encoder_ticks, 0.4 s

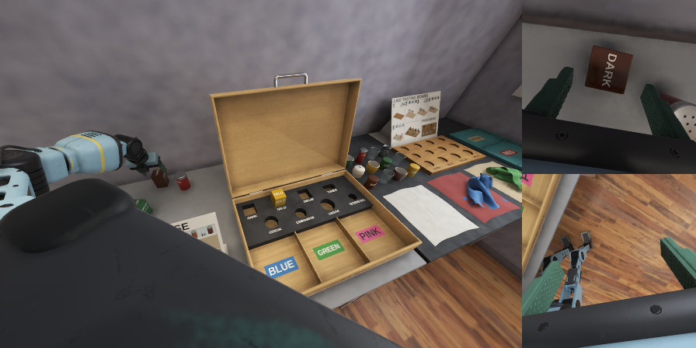R joints -14 127 26 94 124 -87 19, 409 -434 1237, 0 0 -100, 0 -100 0, 110. L joints 69 79 -85 62 86 -46 26, 412 740 906, 30 24 -92, 62 -79 0, 77. Torso joints 516. Base. Head 26 43. Camera 87 36 1446, 66 32 -68, 43 -90 0
1884,3496,2345,3115,3460,1057,2259,110,2832,2945,1081,2753,3027,1525,2340,77,516,0,0,2048,2341,2538

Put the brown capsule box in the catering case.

1884,3496,2345,3116,3460,1057,2259,110,2776,2839,1096,2573,3107,1573,2231,75,516,0,0,2048,2340,2538
